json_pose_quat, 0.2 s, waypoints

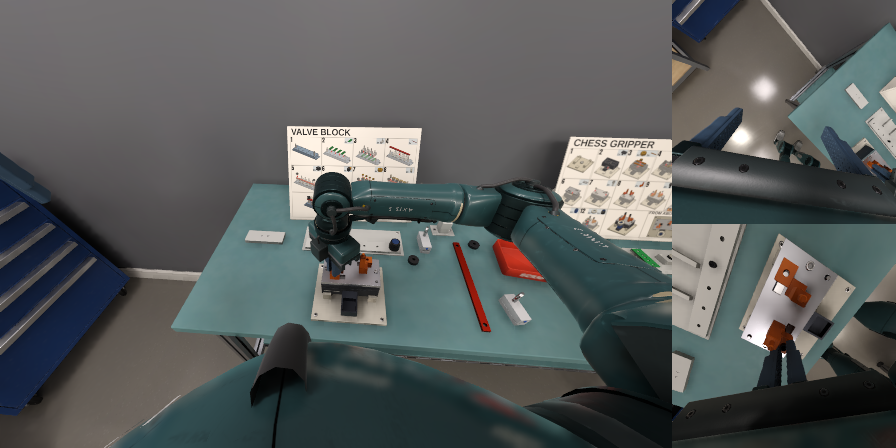R 398 -61 960, -1 0 -100, -88 -47 1, 9. L 403 400 1210, 24 8 -97, 34 -94 0, 110. Base. Head -10 45. Camera 109 -14 1396, 70 -12 -71, -17 -98 0
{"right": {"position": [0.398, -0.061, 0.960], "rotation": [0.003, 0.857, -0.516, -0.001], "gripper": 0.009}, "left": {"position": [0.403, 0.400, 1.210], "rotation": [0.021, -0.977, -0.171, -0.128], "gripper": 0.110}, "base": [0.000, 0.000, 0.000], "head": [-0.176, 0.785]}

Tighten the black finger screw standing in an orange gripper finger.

{"right": {"position": [0.400, -0.060, 0.960], "rotation": [0.001, 0.700, -0.714, 0.002], "gripper": 0.000}}
